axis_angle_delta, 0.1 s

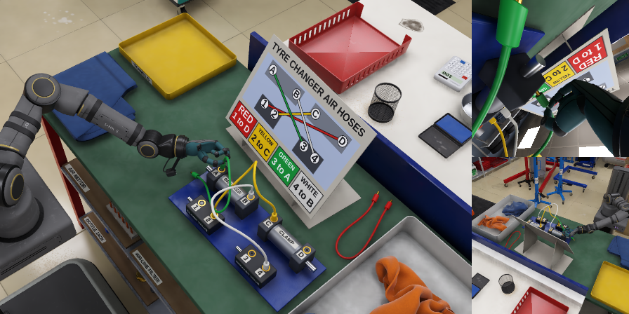R 580 -236 111, 12 -99 10, 99 12 -5, 0, tips 14 32 91, 15 46 92, 6 37 53. Base. Camera 0 -925 1315, 40 45 -80, 78 -63 4

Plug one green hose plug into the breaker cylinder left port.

position: -0.2 0.2 -0.2; rotation: 0.97 -0.24 0.00 3.3; thumb: 0.1 0.8 -0.4; index: 0.1 -0.7 -0.4; middle: 0.0 0.0 0.0
base: 0.0 0.0 0.0
